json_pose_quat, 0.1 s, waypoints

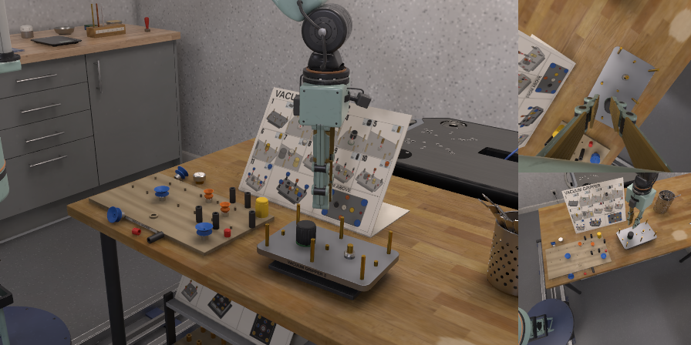R 899 403 156, 1 1 -100, 44 -90 0, 29. Base. Camera 1532 -524 650, -61 70 -37, 75 66 0
{"arm": {"position": [0.899, 0.403, 0.156], "rotation": [0.002, -0.975, -0.224, -0.007], "gripper": 0.029}, "base": [0.000, 0.000, 0.000]}

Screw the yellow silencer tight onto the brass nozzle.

{"arm": {"position": [0.884, 0.408, 0.154], "rotation": [0.003, -0.964, -0.267, -0.001]}}
